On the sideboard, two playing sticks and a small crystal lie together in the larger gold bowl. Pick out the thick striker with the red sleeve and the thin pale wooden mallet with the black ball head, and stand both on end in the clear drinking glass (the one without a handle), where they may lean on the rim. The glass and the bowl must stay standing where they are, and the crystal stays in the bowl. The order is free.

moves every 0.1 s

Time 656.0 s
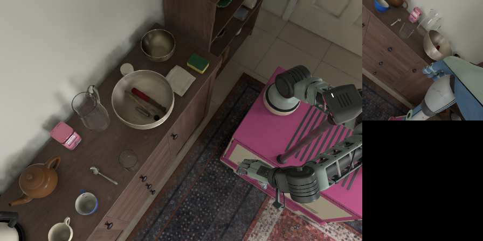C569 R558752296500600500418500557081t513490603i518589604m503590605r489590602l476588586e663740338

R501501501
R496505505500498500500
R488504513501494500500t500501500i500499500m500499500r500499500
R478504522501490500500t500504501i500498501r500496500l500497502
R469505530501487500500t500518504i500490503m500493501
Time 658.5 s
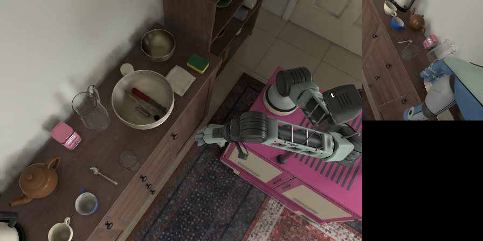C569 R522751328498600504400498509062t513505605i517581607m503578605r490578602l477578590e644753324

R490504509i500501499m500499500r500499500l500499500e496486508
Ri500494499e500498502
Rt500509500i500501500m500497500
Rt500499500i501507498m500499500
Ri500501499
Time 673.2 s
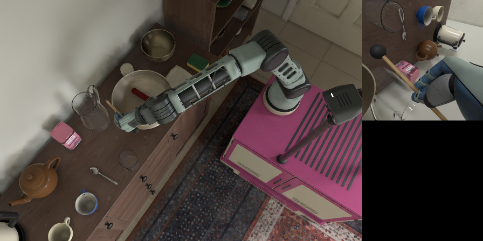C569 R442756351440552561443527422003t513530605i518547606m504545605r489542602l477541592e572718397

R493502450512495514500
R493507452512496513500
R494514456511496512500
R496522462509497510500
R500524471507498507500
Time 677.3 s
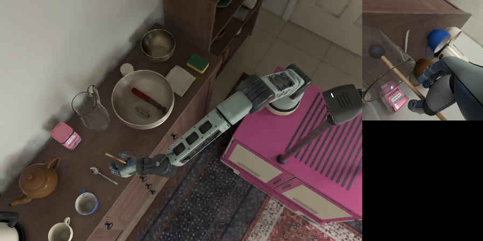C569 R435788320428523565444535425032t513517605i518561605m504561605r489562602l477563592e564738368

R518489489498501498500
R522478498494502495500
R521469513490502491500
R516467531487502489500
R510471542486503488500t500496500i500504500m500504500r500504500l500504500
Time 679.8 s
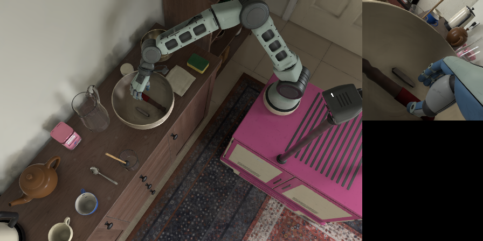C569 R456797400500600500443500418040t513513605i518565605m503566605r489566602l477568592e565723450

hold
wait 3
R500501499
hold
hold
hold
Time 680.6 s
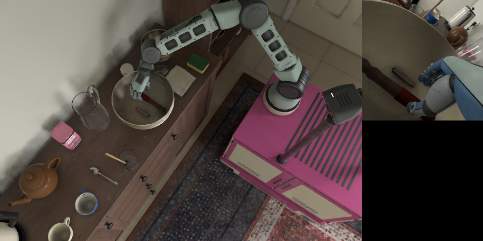C569 R455797400501600500443500418040t513513605i518565605m503566605r489566602l477568592e565724450

R501508500
R502517501500500501500
R501521501
R500519500
R501518500
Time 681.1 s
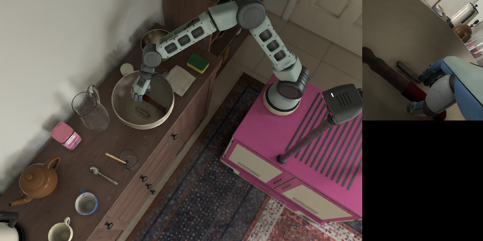C569 R455806400500600500443500418040t513513605i518565605m503566605r489566602l477568592e563726452

R501516501
R501509501
hold
hold
Rt500505500i500496500m500496500r500496500l500496500
Rt500506500i500495500m500495500r500495500l500495500
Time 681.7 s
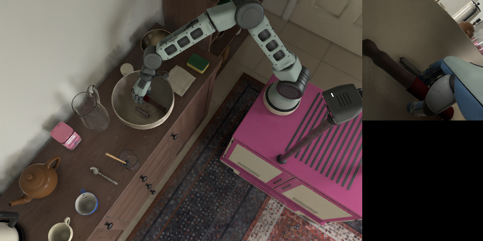C569 R455809400500600500443500418039t513514605i518565605m503565605r489565602l477567592e562727453

Ri500495500m500495500l500495500
Rt500505500i500495500m500495500r500495500l500495500
Rt500505500i500496500m500495500r500496500l500495500
Rt500505500i500495500m500495500r500496500l500495500
Rt500505500i500495500m500495500r500496500l500495500
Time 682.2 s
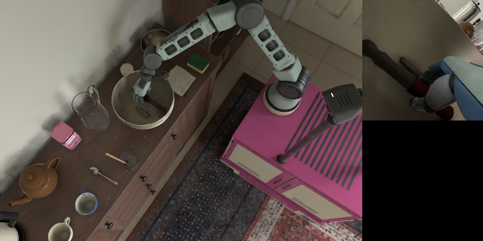C569 R455809400500600500443500418023t513521605i518557605m504557605r489558602l477559592e562727453

Rt499500500i500499500m500495500r500495500l500495500
Rt500509497i500497499m500499499r500499500
Rt501518495i499494498m500499499r500499500
R500499500t502524491i499490497m500497498r500498499
R500491499t502520492i499489496m500495498l501498500
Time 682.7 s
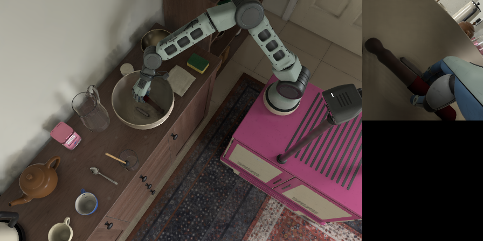C569 R455809400500600500443500418017t513526604i517556605m503555605r489555602l476554592e561727453

R501482499t501519493i500486496m500493498
R501478500l501497499
R501481501t500511496i500490497
R501489500t500505499i500493498m500498500l500499500
Rr500499500l500501500
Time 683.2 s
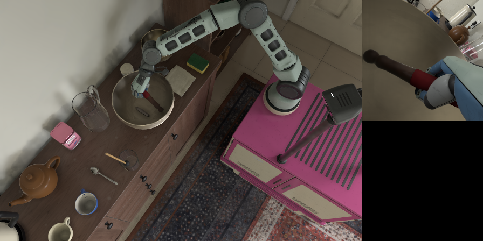C569 R455800400500600500443500418000t514539600i518547603m503548603r489553601l477551591e564724451

R501500500i499493498m500498500
Rt500507497i499492497l500499500
Rm500498499l500501500
Rr500499500
R501503500i500492497m500499500l499500500
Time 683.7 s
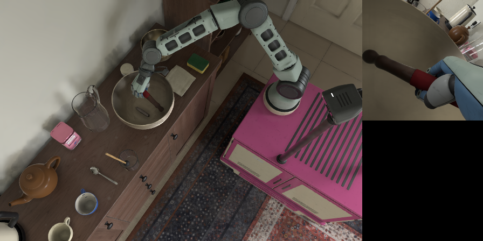C569 R455800401500600500443500418000t513538601i517546603m503546603r489552601l477552591e564724451

R501508500t501507498
R500512500l500499500
R500514500i499492497m500499500l501499500
R501514499t501508497i499491497r500499500
R501513499
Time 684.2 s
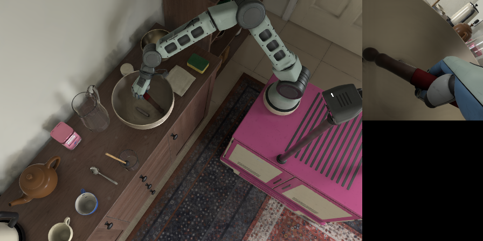C569 R455806401500600500443500418000t513538601i517545604m503545603r489551601l477551591e562726452

R500509499t501504499i500496499
R500504500t501500500i501501500m500501500r500501500
Rt501498500i500502500m500502500r500503500l500502500
Rt500497500i500503499m500503500r500504500l500504500
R501500499t500496500i500504499m500504500r500505500l499505500
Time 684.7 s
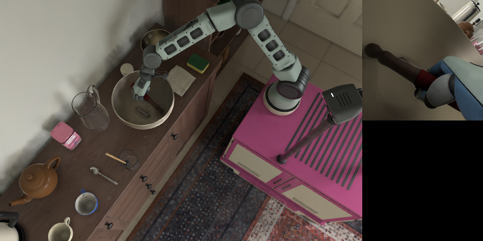C569 R455808401500600500443500418000t513536602i517548604m503547603r489553601l477553591e561727453

Rt500489502i500509501m500509501r500508500l499508500
Rt500476502i500520501m500513501r500514501l499514501
Rt500473502i500522501m500514502l500512500
Rt500476499i501518499m500512501r500506501l501508500
Rt500492500i500502500
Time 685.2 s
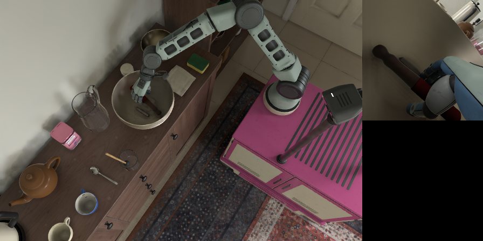C569 R455808400500600500443500418048t513508604i517573605m503564605r489568602l477568592e561727453

Rt500503500i500495500l500501500
Ri500494501
hold
hold
R501496500
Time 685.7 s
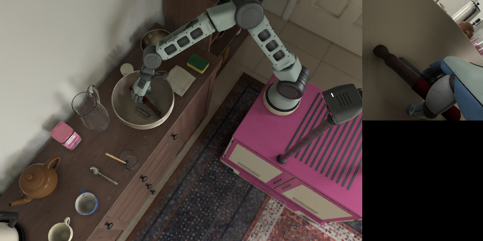C569 R455808400500600500443500418045t513510604i518568605m503568605r489568603l477569592e561727453

R501489499
R501484499
R501482499
R501483500
R501485500
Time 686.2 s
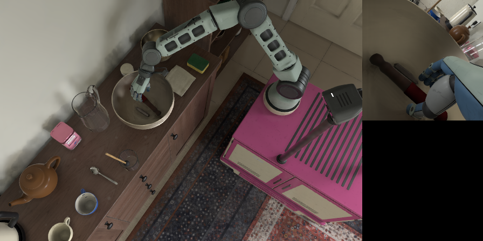C569 R455800400500600500443500418045t513510604i518568605m503568605r489568603l477569592e564725451

R501489500
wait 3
R501500500
hold
hold
R501500500
hold
hold
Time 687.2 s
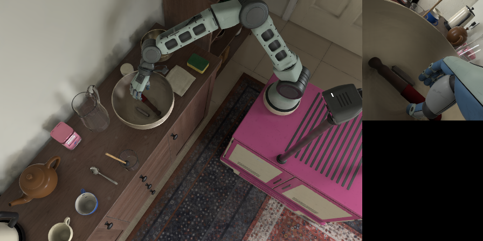C569 R455797401500600500443500418045t513510604i518568605m503568605r489568603l477569592e565724451

R499506498502503502500
R497513497504506504500
R497518496504507505500
R497520496503506504500
R497519498502503503500
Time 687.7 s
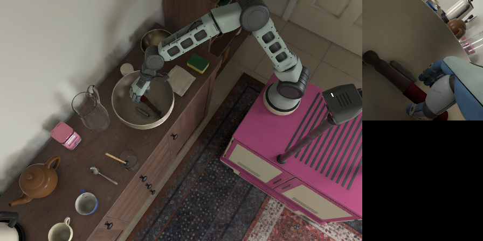C569 R453804399494600505436500423045t513510604i518568605m503568605r489568603l477569592e565723447

R498518499
R499511500
hold
hold
Rt500504500i500496500m500496500r500495500l500496500
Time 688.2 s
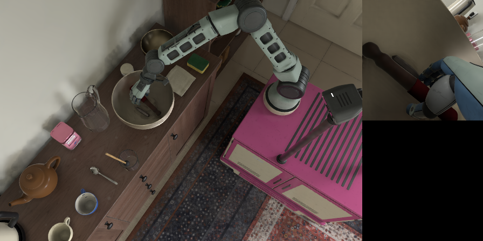C569 R452809399493600506435500424045t513510604i518568605m503567605r489568603l477569592e563724447

Rt500505500i500495500m500495500l500495500
Rt500505500i500495500r500494500l500495500
Rt500504500i500495500m500495500r500494500l500495500
Rt500503500i500495500m500495500r500494500l500495500
Rt500504500i500495500m500495500r500494500l500495500
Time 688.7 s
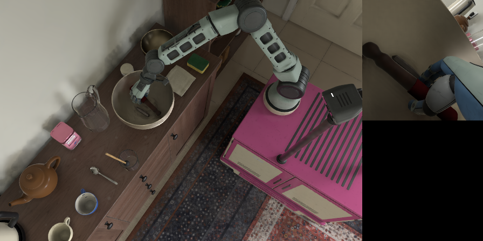C569 R452809399493600506435500424030t513517604i518559605m503559605r489558603l477561592e563724447

Ri500495500m500495500r500494500l500495500
Rt500504500i500495500m500495500r500494500l500495500
Rt500504500i500494500m500495500r500494500l500495500
Rt500499500i500494500m500495500l500495500
R501499500i500496500m500495500r500499499l500495500
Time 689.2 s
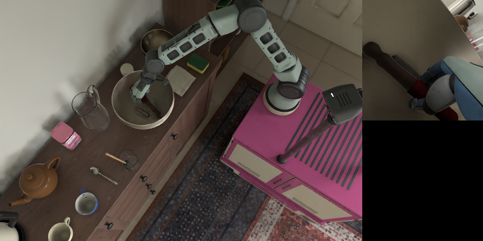C569 R452809399493600506435500424021t513518604i518552606m503552605r489550603l476553592e563724447

R501491500i500500499m500495500l500495500
R502482500m500495500l500494500
R501478499m500497500l500494500
R501480499t500511498i500494499m500499499r500499500l501497500
R501488499t501520496i500489498m500498498
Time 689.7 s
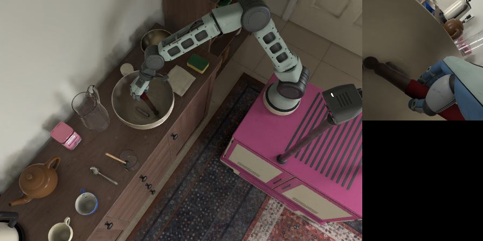C569 R453800399493600506435500424017t513520604i518552605m503548605r489551602l477545592e566722446

Rt502525493i499486496m500496497r501497499
Rt502519494i499486495m500496498
Rt501512496i499491497m500495499l500498499
Rt500508498i500491497r500499500
R501505500t500509497i500490497m500497500
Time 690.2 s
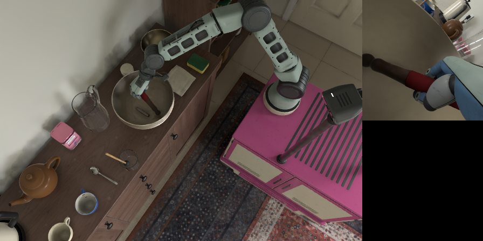C569 R453800399493600506435500424000t514533602i518544604m503541603r490548601l477544591e566721446

R501511500t500511496i499489496m500497499
R501513500t500511496m501497500l500501500
R501514500i499490496r500499500
R501513500t502511496i500489496m500497499
R501512500t501508497i500492497
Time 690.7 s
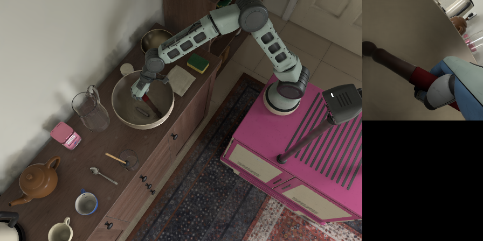C569 R453807399493600506435500424000t512535602i516542604m503539603r490547601l477545591e564723447

R501508500t500503499i500498499m500499500
Rt500499499i500501499m500501500r500502500
Rt500498500i500502500m500503500r500503500l500502500
Rt500497500i500503500m500504500r500505500l500504500
Rt500496500i500504500m500505500r500505500l500505500
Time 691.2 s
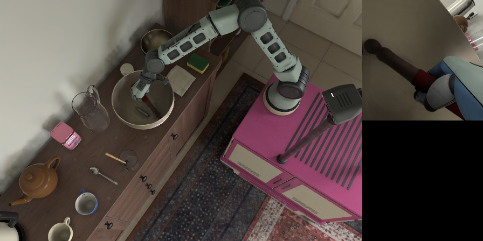C569 R453809399493600506435500424000t512532602i516545604m503543603r490551601l477548591e563724447

Rt500484502i500513500m500515501r500512501l499514501
Rt501473502i501525500m500520502r500516501l499516501
Rt501472501i502525499
Rt501484500i502515499m500512500l501510500
Rt500501501i501501501l501507500
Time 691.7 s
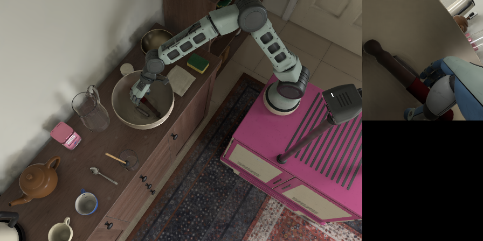C569 R453808399493600506435500424054t513503604i518573604m503565605r490567602l477567592e563724447

Rt500508501i500496501m500504500
Ri500495501
Rt500504500
R501499499
R501493499
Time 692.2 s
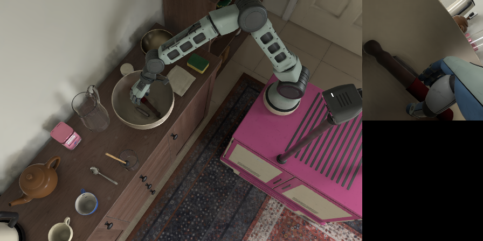C569 R453808399493600506435500424044t513511605i518567605m503568605r490567602l477570592e563724447

R501487499
R501483499
R502482499
R502483499
R502487499
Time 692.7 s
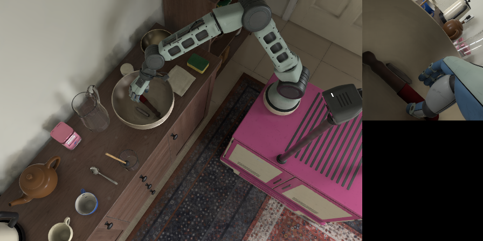C569 R453799399493600506435500424044t513511605i518567605m503568605r490567602l477570592e566721446

R502493499
hold
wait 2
R501504499501504501500
R501509498502507502500
R501513498502507502500
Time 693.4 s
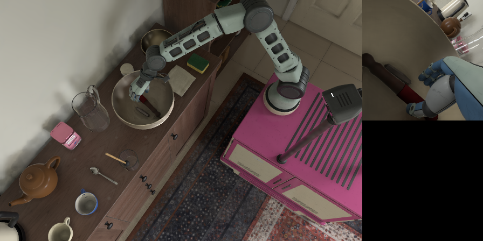C569 R453800398492599508432500427044t513511605i518567605m503568605r490567602l477570592e568720443

R500517500502506502500
R500518501501504501500
R499517500
R499510501
hold
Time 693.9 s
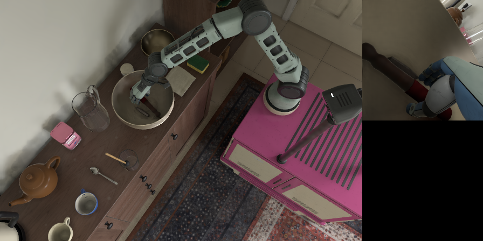C569 R452808399491599510427500431044t513511605i518567605m503568605r490567602l477570592e566721441

R501500500
Rt500504500i500496500m500496500r500496500l500497500
Rt500505500i500495500m500495500r500495500
Ri500495500m500495500r500495500l500497500
Rt500504500i500495500m500495500r500495500l500497500
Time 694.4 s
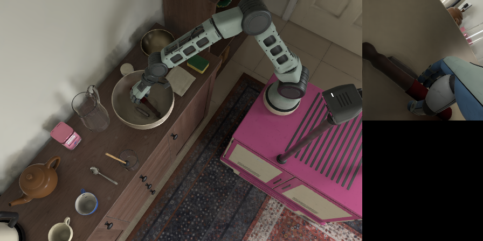C569 R452808399491599510427500431034t513515605i518562605m503562605r490562602l477566592e566721441

Rt500504500i500495500m500495500r500495500l500497500
Rt500504500i500495500m500495500r500495500l500497500
Rt499505500i500495500m500495500r500495500l500497500
Rt499505500i500495500m500495500r499495500l500497500
Rt500501500i500495500m500495500r499497500l500497500
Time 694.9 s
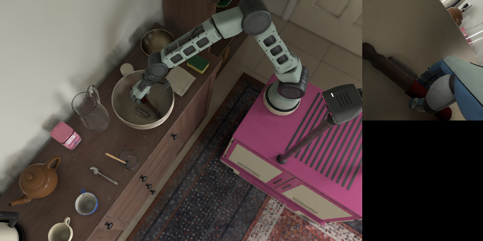C569 R452808399491599510427500431023t513519605i518555606m503555606r489556603l477561592e566721441

Rt500505499i500498500m500499500r500499500l500493500
Rt501515496i500495498m500498499r501498499l500491500
Rt502523493i499492497m500497498r501497499
R501499500t502524492i499489496m500494497
R501490500i499487496m500493497l500498500
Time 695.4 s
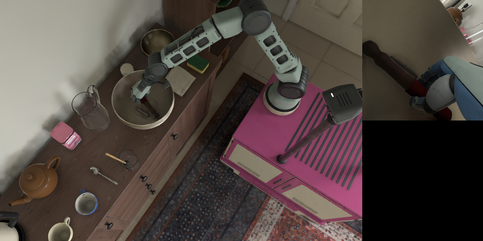C569 R452807399491599510427500431020t514522604i517555605m503555605r490555602l477552592e566721441

R501481500
R501479501r500497499
R500482501t500522493
R501489500
hold
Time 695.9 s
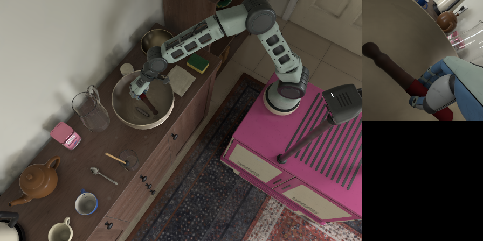C569 R452799399491599510427500431020t514522604i517555605m503555605r490554602l477551592e569718440

R501500500
hold
R501498500501500501500
R502488498503500503500
R504476496505500505500t499522492
R505464494509501507500
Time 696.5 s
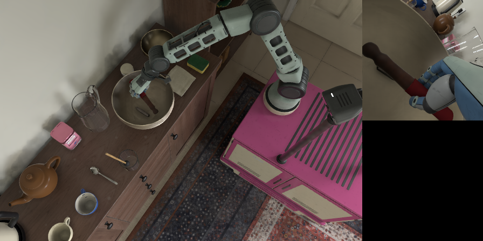C569 R453792399486598515427501431020t513522604i517555605m503555605r490554602l477551592e572716438

R506455493512501509500
R506451492513501510500
R505453491513501510500
R504457485514501511500
R502463480515501511500
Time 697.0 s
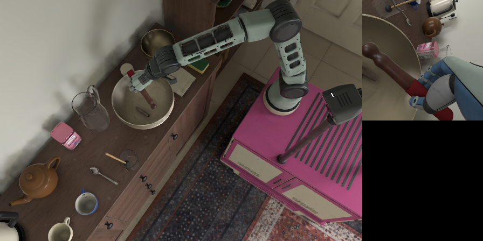C569 R454767393469587539426504433020t513522604i517555605m503555605r490555602l477551592e585708424

R500469472515501512500t498522493
R498477467514501512500
R497484462514501512500
R496490458514502511500
R495493455515501511500
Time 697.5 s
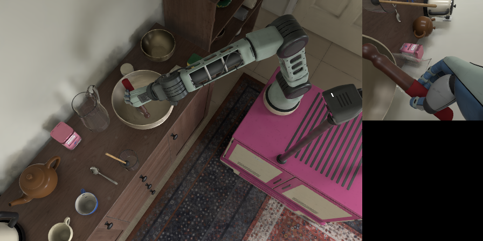C569 R452757374454565560423505436020t512522605i517555605m503555605r490555602l477551592e587708407

R495495455515501511500
R496496455515501512500
R497499454515501512500
R497504455514501512500
R497504453514501512500
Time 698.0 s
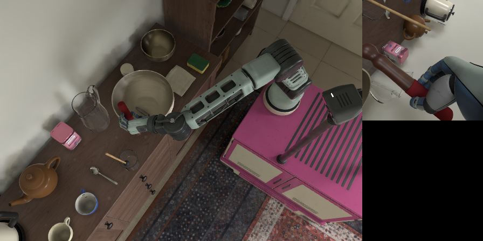C569 R449753351445536575421505439020t512522605i517555605m503555605r490555602l477551592e583715388

R498507452515501511500
R499511452515501511500
R500520456512501510500
R501527459510501508500
R500526470508501506500
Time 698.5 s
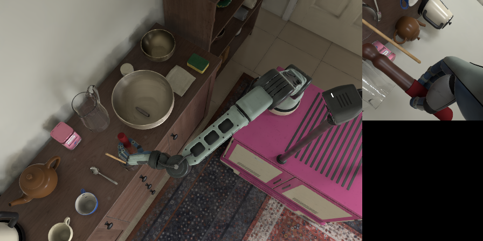C569 R447760327442508581419505442020t512522605i517555605m503555605r490555602l477551592e577728368

R500520482505500504500
R501509492
hold
hold
hold
R499508503500500504500
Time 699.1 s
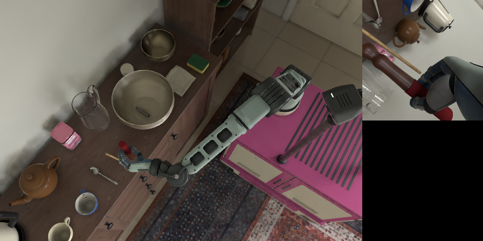C569 R447764323442504581419505442020t512522605i517555605m503555605r490555602l477551592e575733363

R498518504499500507500
R500529503498500507500
R504531503498500507500
R506533503499500506500
R506530503499500505500
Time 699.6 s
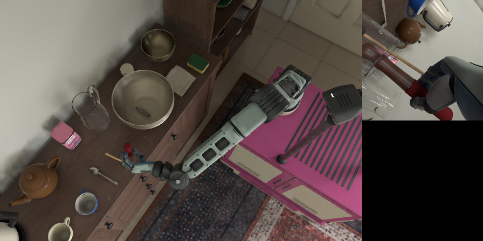C569 R447778325442499581419494442020t512522605i517555605m503555605r490555602l477551592e574737358

R506523502499500505500
R505517500499501505500
R504513501499501504500
R503511502499500503500t500523492m501494499
R503507502499500502500
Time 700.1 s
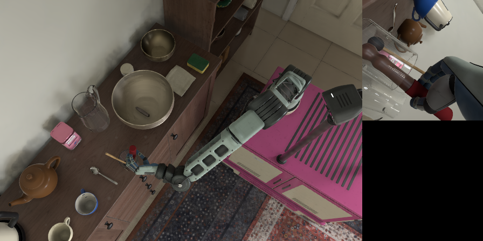C569 R449787326442496582419486443020t512522605i517554605m503555605r490555602l477551592e574741354

hold
hold
hold
Rt500512497i501493498m500497499r500499500
Rt501500500i500499500m500499500r500499500
Rt500499500i500502500m500502500r500501500l500502500
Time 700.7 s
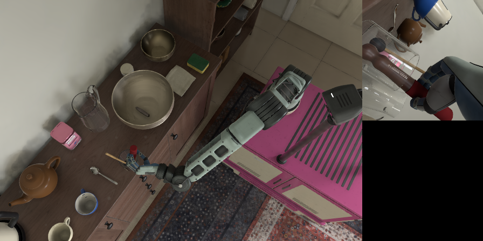C569 R450788326443496582419485443022t511521605i517555605m503555606r489555602l477551592e574741354

Rt500498500i499503500m500503500r500503500l500503500
Rt500497500i500504500m500504500r500505500l500505500
Rt501493500i500507500m500508500r500508500l500508500
Rt501489500i500512500m500513500r500513500l501516500
Ri501510500l500515500
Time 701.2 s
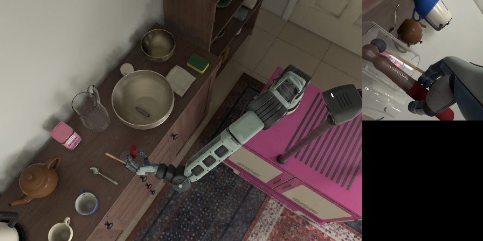C569 R450788326443496582419485443039t512513605i517564606m503565606r489565603l477562593e574741354

Rl500510499
hold
Rt501500500
Rm500499500
R504499495
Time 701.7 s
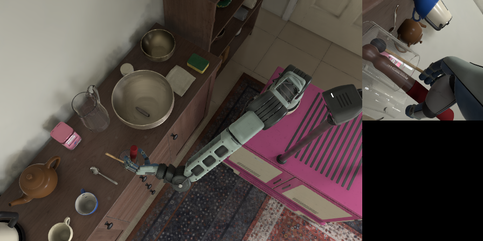C569 R450788326443496582419485443049t513508605i518570606m503571606r489571602l477572592e574741354

R511497487
R518492477m500500499
R522486470
R524479467
R524474468
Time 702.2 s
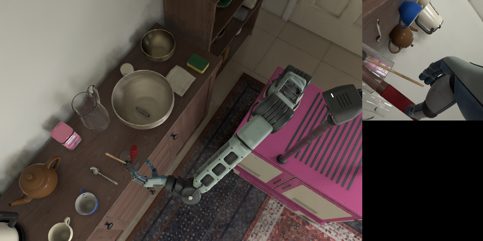C569 R459780311443496582419485443049t513508605i518570606m503570605r489571602l477572592e579740351

R521475473
R516480479
R509487488
R505494495
hold
